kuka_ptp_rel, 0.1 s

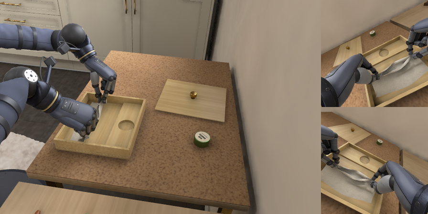R joints 94 50 -86 130 56 -82 101, 512 -127 53, 7 26 -96, 97 -25 0, 0, tips 16 40 123, 16 55 124, 7 45 63, -10 42 56, -22 42 52. L joints 69 30 -58 110 57 -82 57, 551 13 53, -9 -26 -96, -95 31 0, 0, tips 15 -37 126, 17 -52 126, 6 -45 64, -10 -43 57, -22 -41 51. Torso joints 505. Base. Camera 619 -695 557, 14 78 -61, 99 -14 5

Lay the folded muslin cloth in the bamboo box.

R: PTP_REL {A1 -0.33, A2 0.18, A3 -0.14, A4 -0.40, A5 -0.35, A6 0.49, A7 -0.38}
L: PTP_REL {A1 -0.01, A2 -0.30, A3 -0.12, A4 -0.68, A5 -0.15, A6 0.29, A7 -0.34}
